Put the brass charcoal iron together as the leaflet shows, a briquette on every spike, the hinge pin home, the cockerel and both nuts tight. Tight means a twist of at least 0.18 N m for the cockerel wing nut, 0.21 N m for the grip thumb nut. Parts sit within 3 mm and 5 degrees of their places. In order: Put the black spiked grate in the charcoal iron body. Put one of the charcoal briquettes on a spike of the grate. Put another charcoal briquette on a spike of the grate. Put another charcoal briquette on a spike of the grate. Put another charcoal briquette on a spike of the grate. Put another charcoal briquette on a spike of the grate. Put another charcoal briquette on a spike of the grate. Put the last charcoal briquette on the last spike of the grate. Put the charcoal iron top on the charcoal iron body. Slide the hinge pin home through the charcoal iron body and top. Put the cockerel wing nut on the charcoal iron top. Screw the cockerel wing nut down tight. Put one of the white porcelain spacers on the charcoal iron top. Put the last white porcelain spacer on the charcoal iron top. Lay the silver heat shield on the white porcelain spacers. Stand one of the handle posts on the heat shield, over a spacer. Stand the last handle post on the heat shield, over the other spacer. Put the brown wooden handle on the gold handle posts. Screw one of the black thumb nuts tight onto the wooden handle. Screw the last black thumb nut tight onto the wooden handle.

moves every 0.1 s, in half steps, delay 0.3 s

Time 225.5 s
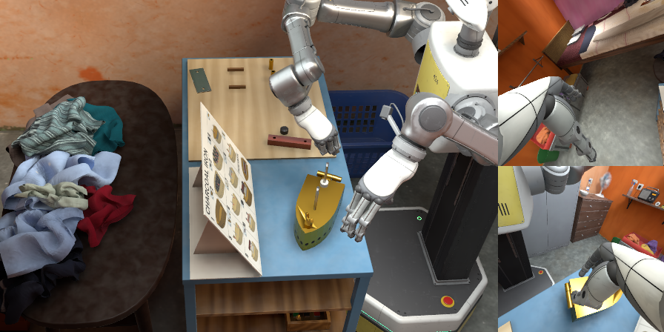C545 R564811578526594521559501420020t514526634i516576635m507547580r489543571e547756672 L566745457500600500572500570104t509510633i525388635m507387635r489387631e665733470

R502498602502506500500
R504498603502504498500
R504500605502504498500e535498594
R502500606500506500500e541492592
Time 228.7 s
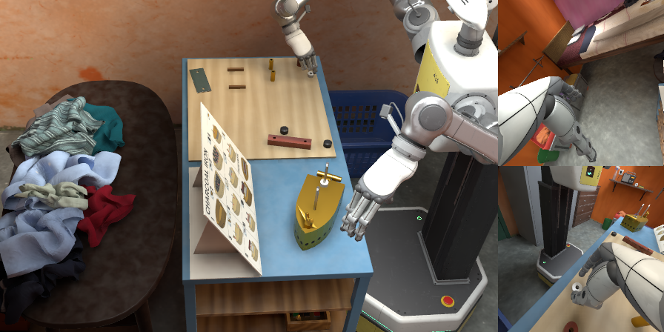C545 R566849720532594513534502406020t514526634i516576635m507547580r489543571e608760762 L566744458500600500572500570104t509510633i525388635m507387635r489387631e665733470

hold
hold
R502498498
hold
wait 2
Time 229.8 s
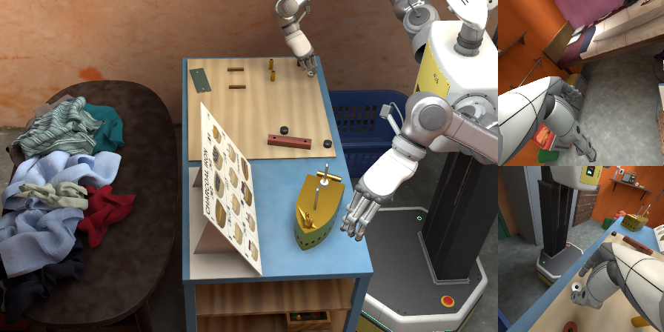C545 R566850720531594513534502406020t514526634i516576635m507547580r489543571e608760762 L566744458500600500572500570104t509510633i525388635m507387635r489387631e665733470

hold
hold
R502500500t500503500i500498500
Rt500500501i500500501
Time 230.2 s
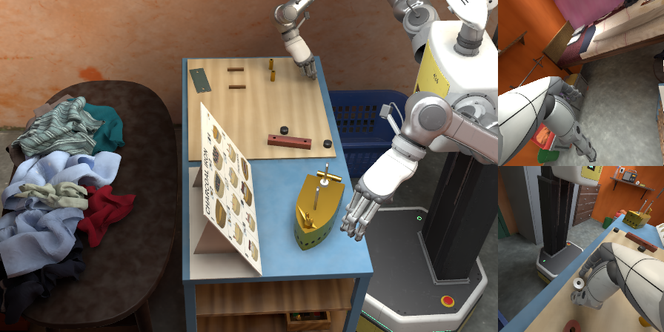C545 R566855720531594513534502406021t514525634i516577635m507547580r489543571e606763762 L566744458500600500572500570104t509510633i525388635m507387635r489387631e665733470

Rt500499500
Rt500502500i500498500
Rt501505500i500495500
Ri500494500
Rt501505500i500494500
Rt501504500i500493499
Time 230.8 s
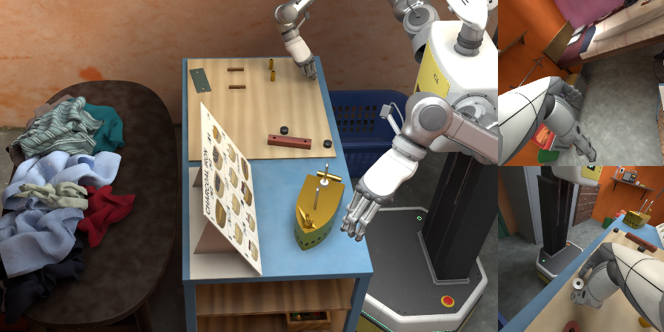C545 R566855720531594513534502406020t514525634i517576636m507547580r489543571e606763762 L566745458500600500572500570104t509510633i525388635m507387635r489387631e665733470

R502500502t500504500i500493499
Rt501504500i501493500
Rt500504499i500495499
R502498500t501511496i502489496m500500497r500501498
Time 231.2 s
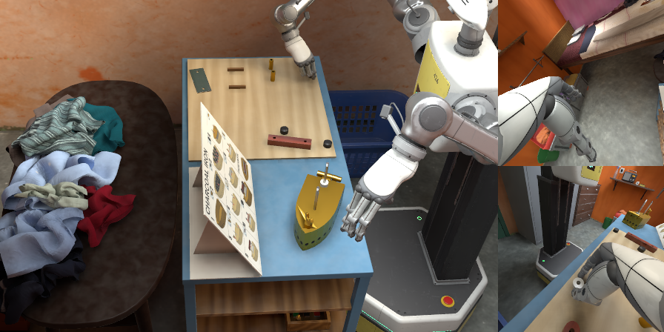C545 R566855720531594513534502406011t515532634i517570636m507547580r489543571e606763762 L566745458500600500572500570104t509510633i525388635m507387635r489387631e665733470

R502490500t502518494i503483493r500500497
R502476498t501516495i502486495m500500496r500500497
R501460496500498500500t501509498i501492498m500500497r500500497
R500444488t500507498i500494498m500500497r500500497
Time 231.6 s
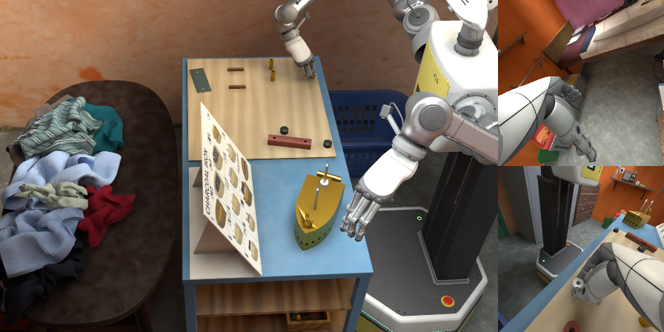C545 R566855720531594513534502406008t516533634i517567636m507548579r489544570e606763762 L566745458500600500572500570104t509510633i525388635m507387635r489387631e665734470

R499428473500498500500t500507498m500500497r500500497
R499418453500496500500t500508498i501493498m500500497r500501497e495472493
R497414432498494500500t501510498i502491498m500500497r500501497
R498412416498492498500t501511497i502489497m500500497r500501497
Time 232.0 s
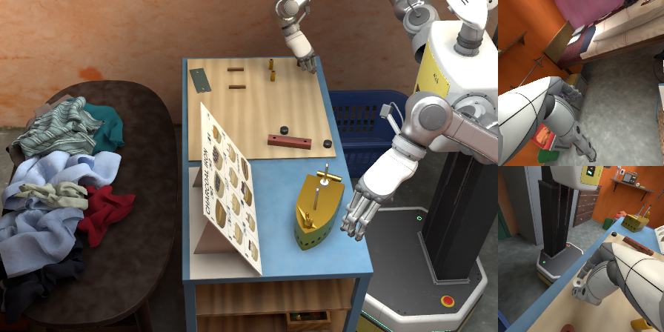C545 R566848719531594514535502406008t516533634i517567635m507548575r489544566e608760762 L566744458500600500572500570104t509510633i525388635m507387635r489387631e665733470

R497412402500490498500t501513496i502487496m500500497
R496416393500490498500t501514495i502485495m500500497r500501498
R495424391498492500500t501516495i502484494m500501498e439488468
R496438393498492500500t501517495i502483494r500501499e434490463
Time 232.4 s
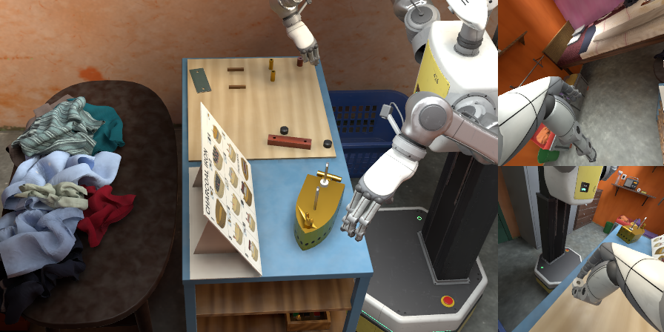C545 R565830705530594515539502408008t516534634i517567635m507548571r489545562e607754761 L566745458500600500572500570104t509510633i525388635m507387635r489387631e665734470

R497454391498490500500t501517495e425496455
R497470391498490498500t501517495r500501500e419504447
R495484391498490498500t501517494e418506441
R494494393498492500500t501517494e419510435
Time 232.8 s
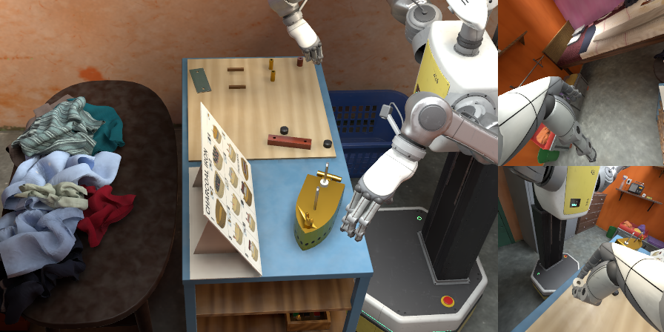C545 R564814683529594517545503411008t516534634i517567635m507549568r489546560e595752755 L566745458500600500572500570104t509510633i525388635m507387635r489387631e665733470

R496500393498492502500t501517494e422512430
R496500393498490502500t501517495e424510422
R496500393498490500500t501517495e427510416
R494500393498490500500t501517495e432510411
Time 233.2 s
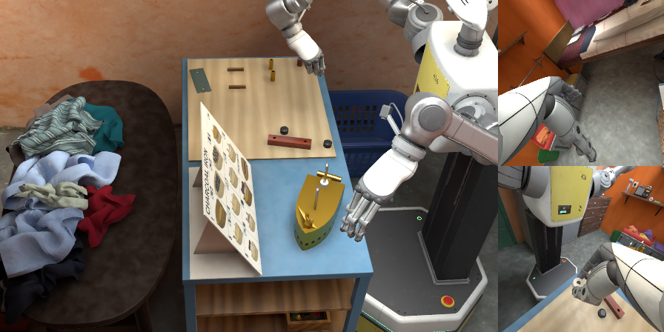C545 R562810661528594520552502415008t516534634i517567635m507549568r489547560e578752742 L566745457500600500572500570104t509510633i525388635m507387635r489387631e665734470

R495500391498492502500t501517495e437512406
R495500391498492502500t501517495e443512403
R496500393498490502500t501517494e447510394
R496502393498490500500t501517494e456508394
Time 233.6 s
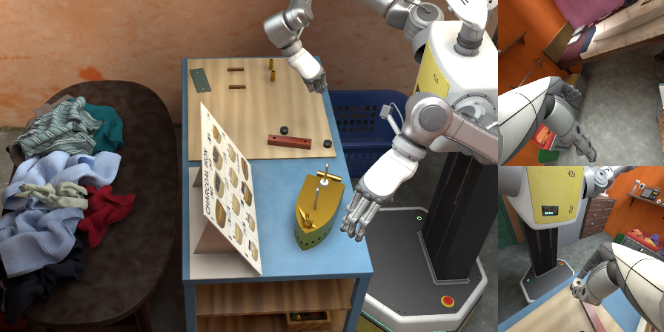C545 R561810638527594522558502419008t516534634i517567635m507549568r489547560e563754725 L566745457500600500572500570104t509510633i525388635m507387635r489387631e665733470

R496502393498490500500t501517494e462512391
R494500393498492502500t501517495e471508390
R494500393498492502500t501517495e477510388
R494502393498490502500t501517495e484510383
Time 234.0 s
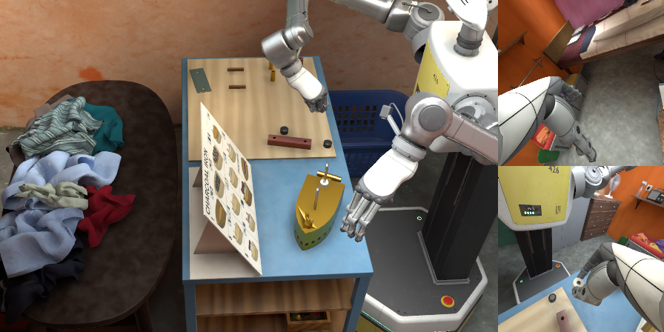C545 R560810615526594524564502423008t516534634i517567635m507549568r489547560e552755703 L566745457500600500572500570104t509510633i525388635m507387635r489387631e665733470

R494500393498490502500t501517495e491512380
R494500393498490502500t501517495e499510378
R496500393498490502500t501517495e508514377
R496502395498490502500t501517494e516514375
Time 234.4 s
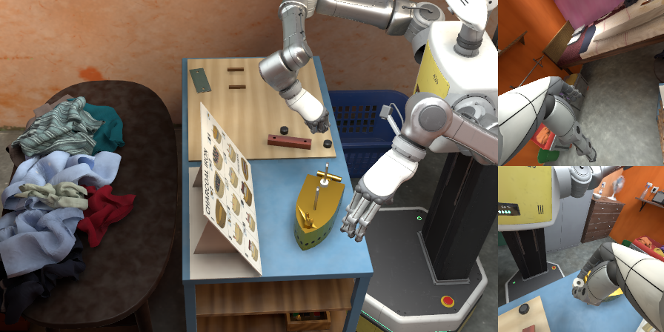C545 R559810592524594525569502428008t516534634i517567635m507549568r489547560e547757680 L566745457500600500572500570104t509510633i525388635m507387635r489387631e665733470

R494502393498490502500t501517494e528514369
R494500397498492502500t501517494e536512366
R496500404498492502500t501517495e547512373
R498502418498492502500t501517495e554504378
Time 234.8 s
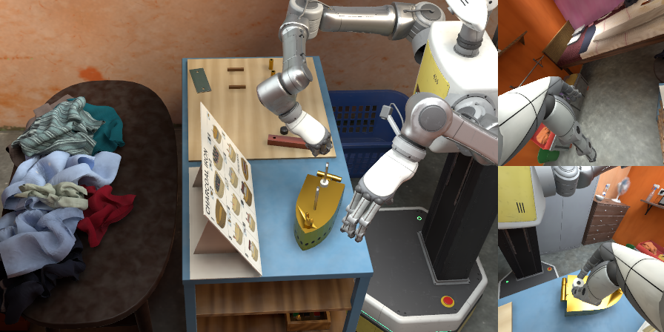C545 R557810570522594527574502433008t516534634i517567635m507549568r489547560e548759654 L566745457500600500572500570104t509510633i525388635m507387635r489387631e665733470

R498506436500494502500t501517495e560496393
R498510459t501517495e548498420
R500516480499498504500t501517495
R499516494t501517494
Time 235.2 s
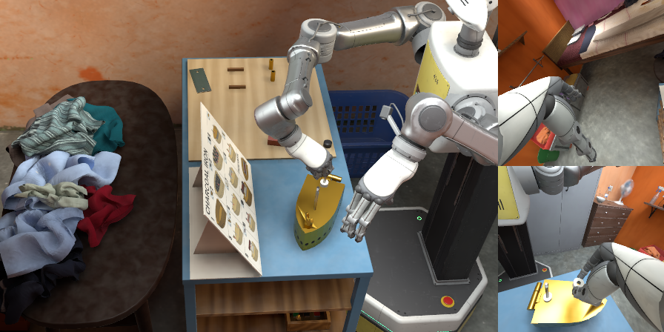C545 R556810549521594528578501438008t516534634i517567635m507549568r489547560e557760628 L566745457500600500572500570104t509510633i525388635m507387635r489387631e665733470

Rt500512497i502489497m500500499
Rt500507498i501494498
Rt499507498
Rt500507498i501493498
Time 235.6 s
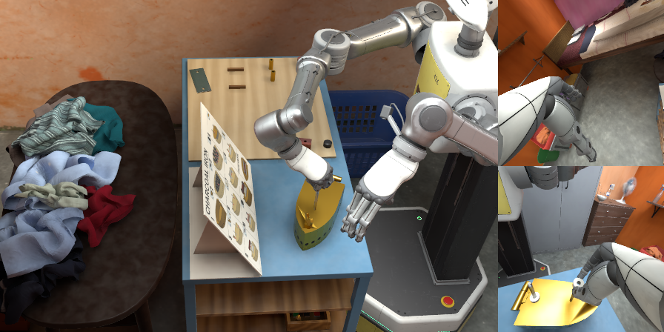C545 R556813543519594529580502440008t516534634i517567635m507549568r489547560e563761618 L566745457500600500572500570104t509510633i525388635m507387635r489387631e665733470

Rt500507498m500500501
Rt500507498
R505498505t499507498
R505498507t499507498
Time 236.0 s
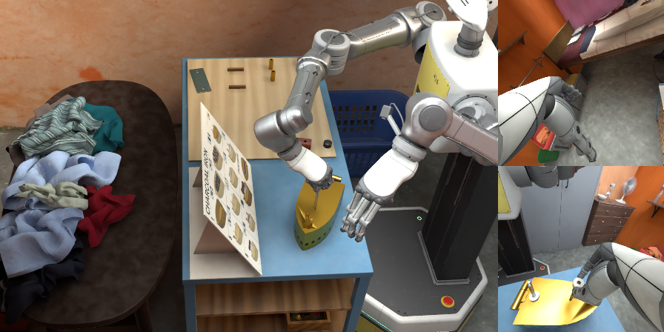C545 R556813543519594528580502440008t516534634i517568635m507549567r489547560e563761618 L566745457500600500572500570104t509510633i525388635m507387635r489387631e665733470

Rt499507498
Rt499507498
Rt499507498
Rt499507498
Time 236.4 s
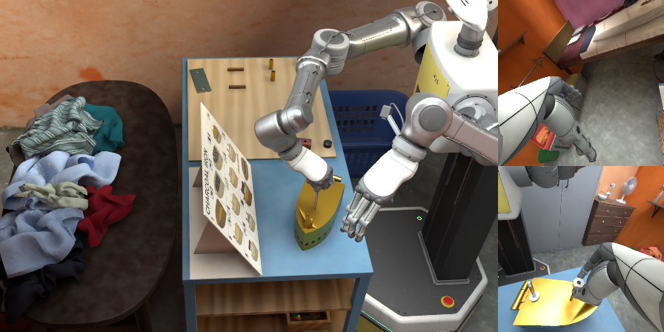C545 R556813543519594528580502440008t516534634i517568635m507549568r489547560e563761619 L566745457500600500572500570104t509510633i525388635m507387635r489387631e665733470

R504500503t499507498
R503502505t499507498
R503506505t499507498
R501508504t499507498
R504510503t499507498
R504508503t499507498
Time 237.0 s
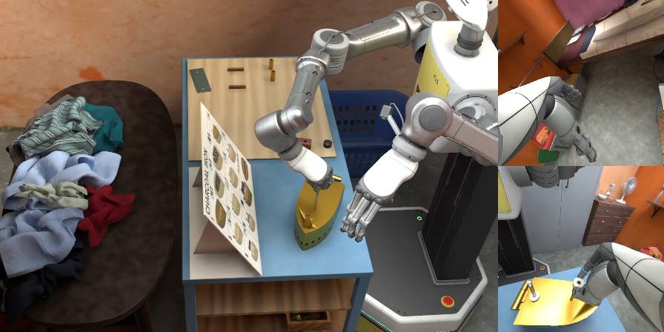C545 R556814543519594528580502440008t516533634i517568635m507549568r489547560e563761619 L566745457500600500572500570104t509510633i525388635m507387635r489387631e665733470

R503506505t499507498
Rt499507498
Rt499507498
Rt499507498
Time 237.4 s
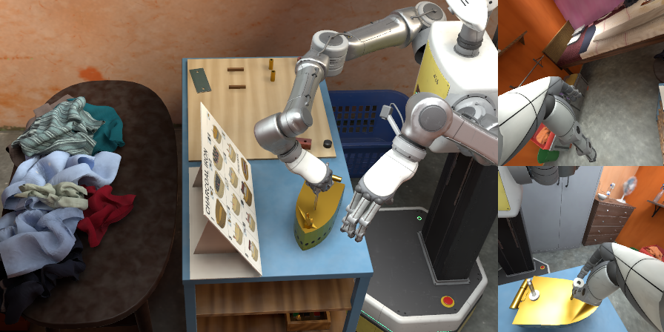C545 R556816543519594528580502439008t516533634i517568635m507549568r489547560e563762619 L566745457500600500572500570104t509510633i525388635m507387635r489387631e665733470

Rt499507498
R504502503t499507498
R504510503t499507498
R504526503t499507498
R504540503t499507498
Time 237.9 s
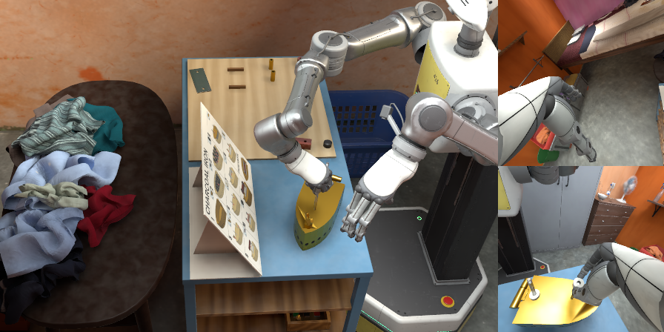C545 R556817543519594528580502439008t516533634i517568635m507549568r489547560e563762619 L566745457500600500572500570104t509510633i525388635m507387635r489387631e665733470

R504552503t499507498e507530485
R502560502t499507498e509536483
R502558502t499507498e509536485
R503552505t499507498e508532489
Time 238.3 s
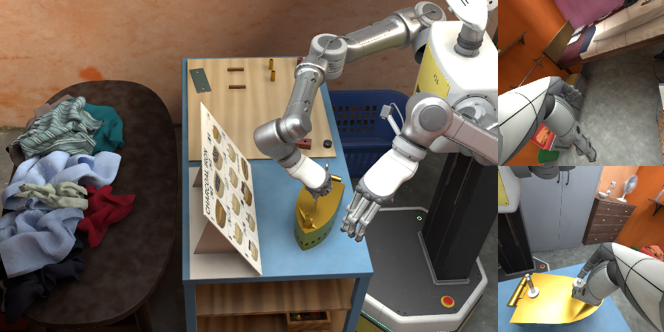C545 R556822543519594528580502440008t516533634i517568635m507549568r489547560e562766619 L566745457500600500572500570104t509510633i525388635m507387635r489387631e665733470

R503536505t499507498
R503524505t499507498
R504510503t499507498
Rt499507498
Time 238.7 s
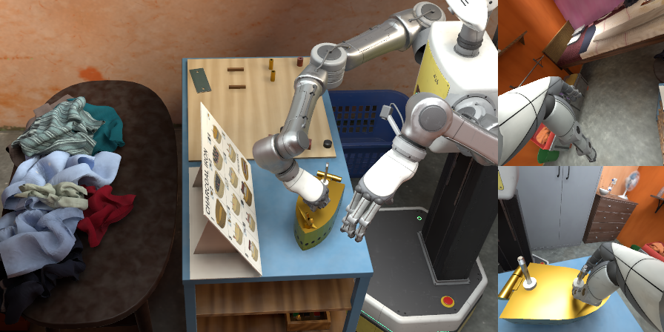C545 R556834543519594528580502439008t516533634i517568635m507549568r489547560e563772617 L566745457500600500572500570104t509510633i525388635m507387635r489387631e665733470

Rt499507498
Rt499507498
Rt499506499i501494499
Rt500503499i501497499
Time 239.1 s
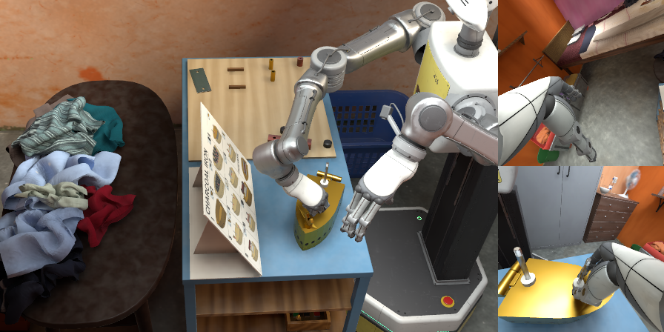C545 R556838543519594528580502439009t516533634i517567635m507549568r489547560e564774617 L566745457500600500572500570104t509510633i525388635m507387635r489387631e665733470

Rt500499500i500500499
Ri500501500
hold
Rt500499500i500501500
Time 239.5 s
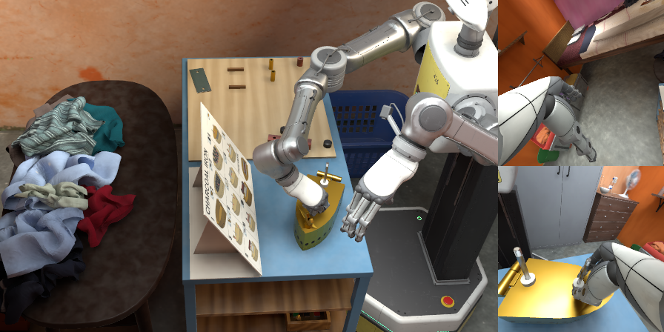C545 R556838543519594528580502440009t516533634i517568635m507549568r489547560e564774617 L566745457500600500572500570104t509510633i525388635m507387635r489387631e665733470

Rt500498500i500502500
Rt499495500i499506500m500500502r500499502
Rm500499506r500498506
Rm499500506r500497507
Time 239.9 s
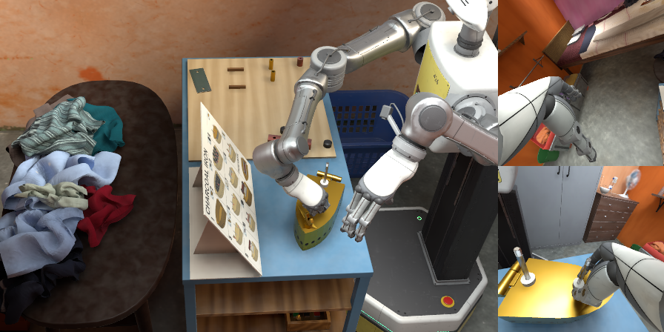C545 R556838543519594528580502439012t515531634i517569635m507549568r489547560e564774617 L566745457500600500572500570104t509510633i525388635m507387635r489387631e665733470

Rt500498500i500502500m499500506r500498507
R504488503i500502500m500501504r500499505
R504474503m500500502
R501448504m500500502
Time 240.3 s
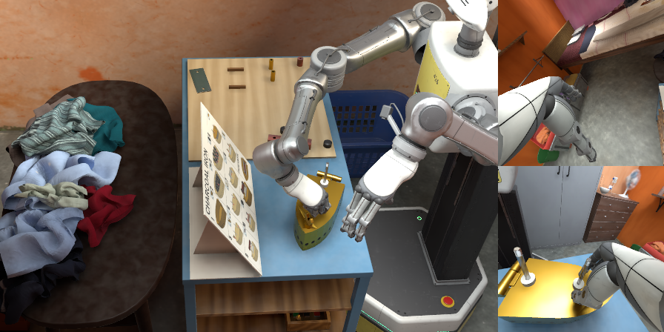C545 R556838543519594528580502439018t515527634i516575635m507548574r489544567e564774617 L566745457500600500572500570104t509510633i525388635m507387635r489387631e665733470

R503424505i500499500
R503414505m500500502e503450494
R503414505
R500428508500502498500m500499501
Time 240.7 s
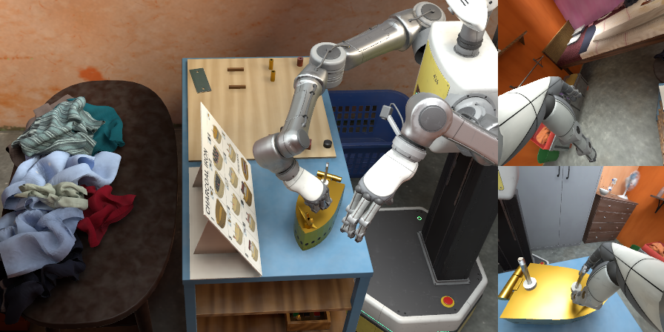C545 R555830543519594528580502439020t515526634i516577635m507548577r489543571e563772618 L566745457500600500572500570104t509510633i525388635m507387635r489387631e665733470

R497446514500504498500m500499501
R488468532500512500500m500499501
R478484551500518500500m500500501
R463494574498526500500e453486597
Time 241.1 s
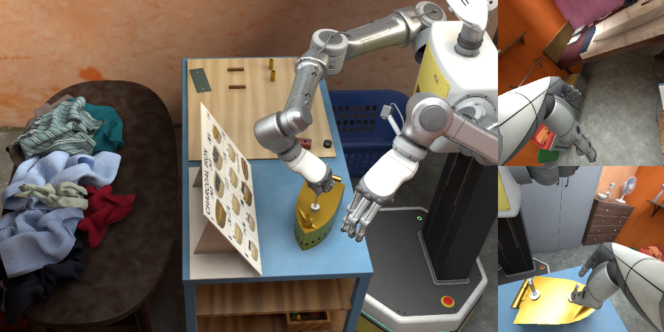C545 R555814544519594528579502439020t515526634i516576635m507547579r489543571e562762620 L567745457500600500572500570104t509510633i525388635m507387635r489387631e665733470

R454498589498534500500e453484617
R447496602500538500500e459486628
R447498606500540500500e470488633
R447498606500540500500e481488629
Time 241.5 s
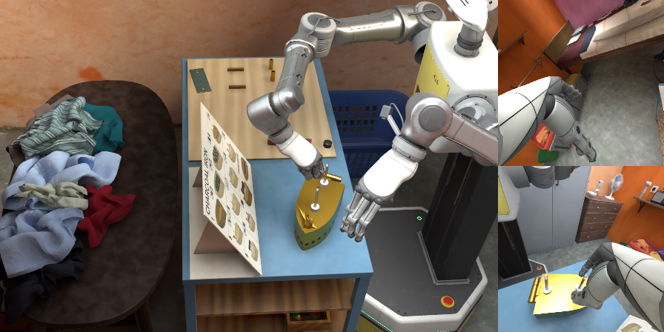C545 R549811555523594525569502428020t515526634i516576635m507547580r489543571e555758634 L566745457500600500572500570104t509510633i525388635m507387635r489387631e665733470

R447498606500540500500e490490622
R447498606500540500500e500488616
R445498605500540500500e509488612
R445498605500540500500e514488605
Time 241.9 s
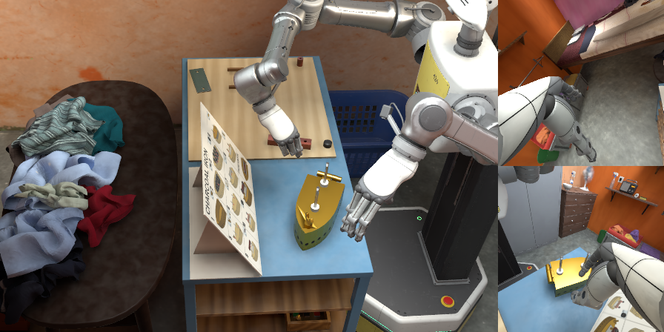C545 R538811576528594517545502411020t515526634i516576635m507547580r489543571e548754663 L566745457500600500572500570104t509510633i525388635m507387635r489387631e666733470

R447498606500540500500e519490600
R447498606500540502500e524490594
R447498606500540502500e526494587
R447498606500540500500e529492579
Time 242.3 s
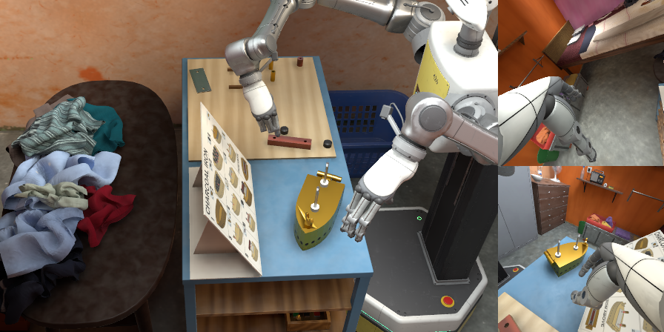C545 R526811598532594508517502402020t515526634i516576635m507547580r489543571e549751688 L566745457500600500572500570104t509510633i525388635m507387635r489387631e666733470

R449498606500540500500e531494573
R449498606500540502500e533494570
R447498606502540502500e533496561
R447498606502540500500e532494553
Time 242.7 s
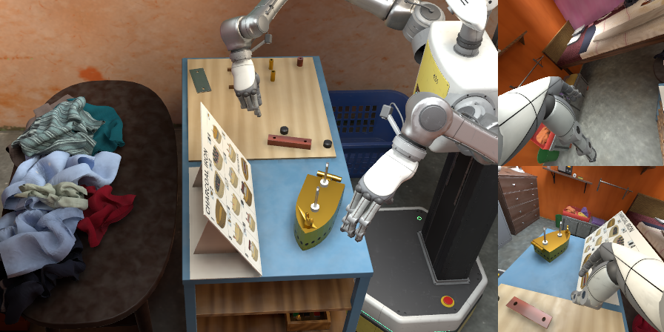C545 R515811619533595498488502401020t515526634i516576635m507547580r489543571e555749708 L566745457500600500572500570104t509510633i525388635m507387635r489387631e666733470

R449498604500540500500e531498549
R449498604500540502500e528496542
R447500606502540502500e527500538
R449498606502540502500e526498534
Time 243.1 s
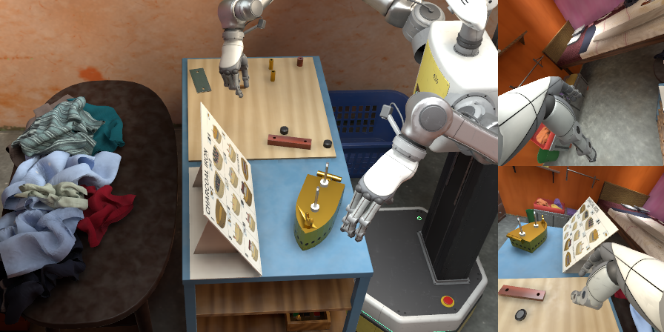C545 R503811641530595489459502409020t515526634i516576635m507547580r489543571e563747722 L566745457500600500572500570104t509510633i525388635m507387635r489387631e666733470

R449498604500540502500e523500529
R449502604500540502500e518504524
R447508604502540502500e513504517
R449522604502540502500e509510514
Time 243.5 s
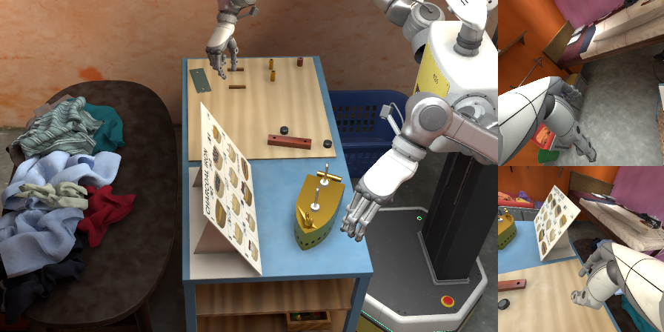C545 R492811662525595481435502424020t515526634i516576635m507547580r489543571e569746731 L566745457500600500572500570104t509510633i525388635m507387635r489387631e666733470

R449536604500540502500e502516509
R449560602500540502500
R450576598502538502500
R459588584502532500500
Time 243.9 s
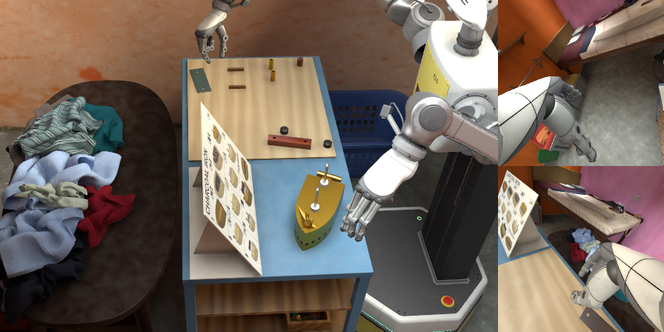C545 R480814684518595474416501446020t515526634i516576635m507547580r489543571e573747736 L566745457500600500572500570104t509510633i525388635m507387635r489387631e666733470

R467590567502526502500
R479584545502520502500
R489568524502512502500e480536486
R496548509
